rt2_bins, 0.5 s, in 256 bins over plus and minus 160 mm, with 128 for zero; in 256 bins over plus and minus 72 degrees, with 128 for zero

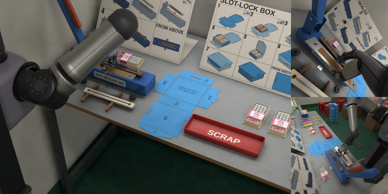R 478 -78 106, 0 0 -100, 100 1 0, 25, tips 12 21 104, 20 58 105, 6 59 105, -8 36 47. Camera -685 -938 1239, 64 38 -67, 49 -87 -3

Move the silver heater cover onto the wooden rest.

0 90 128 110 128 128 128 224 129 128 128 128 128 128 128 128 128 128 128 128
